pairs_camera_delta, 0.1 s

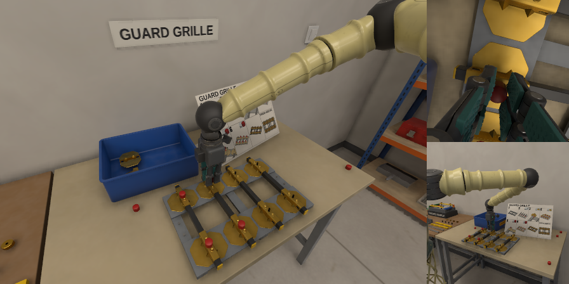R -9 120 661, -1 81 58, 45 53 -72, 16. Base. Camera 555, 1 -81 -58

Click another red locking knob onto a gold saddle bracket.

position x=+0 y=+2 z=+1 grip=-16 | base forward=+0 left=+0 turn_left=+0.0
